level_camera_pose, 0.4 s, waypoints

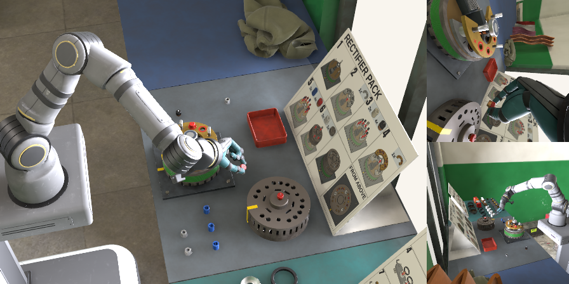R 42 1141 894, 63 77 -10, 16 -1 99, 4, tips 13 28 104, 13 52 105, 5 37 56. Base. Camera 1279, -2 76 65, 100 2 0
R511785473563577490516499599004t500500500i500500500m500500500 B500500500

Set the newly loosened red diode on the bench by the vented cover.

R515789467576558471535500594000t500505498i500496499m500500498
